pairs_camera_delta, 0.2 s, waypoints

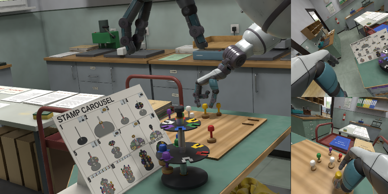R 272 31 1850, -8 100 -5, -87 -5 50, 21, tips 22 29 153, 22 87 154, 9 54 93. L 42 -110 815, 10 96 25, 93 0 -38, 119, tips 21 14 152, 30 -130 154, 6 -130 154. Base. Camera 590, -10 -96 -25

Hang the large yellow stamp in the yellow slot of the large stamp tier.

R: position x=+1 y=+2 z=+0 rotation rx=+0.0 ry=+0.0 rz=-0.1 grip=-1 thumb thumb_x=+0 thumb_y=-1 thumb_z=+0 index index_x=+0 index_y=+0 index_z=+0 middle middle_x=+0 middle_y=-1 middle_z=+0 | L: position x=+0 y=+1 z=+1 rotation rx=+0.0 ry=+0.0 rz=-0.1 | base forward=+0 left=+0 turn_left=+0.0
